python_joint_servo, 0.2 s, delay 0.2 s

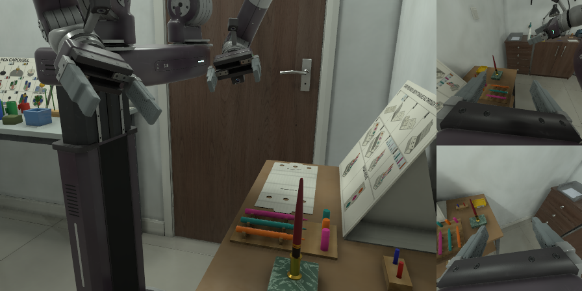R joints 82 0 63 135 -50 -71 145, 251 -378 1079, 79 -37 -50, -25 -93 28, 94. L joints -1 26 50 131 -65 -84 141, 273 -15 1082, 32 -90 -29, -94 -26 -23, 94. Torso joints 836. Camera 560 -763 1170, -38 88 -29, 92 40 0
right.servo_j([1.428, 0.001, 1.096, 2.354, -0.876, -1.236, 2.538])
right.gripper.move(0.094)
left.servo_j([-0.012, 0.462, 0.873, 2.278, -1.126, -1.462, 2.454])
left.gripper.move(0.094)
torso.move(0.836)

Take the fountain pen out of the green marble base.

right.servo_j([1.356, -0.014, 1.082, 2.348, -0.845, -1.199, 2.500])
right.gripper.move(0.091)
left.servo_j([-0.020, 0.459, 0.886, 2.215, -1.142, -1.458, 2.320])
left.gripper.move(0.089)
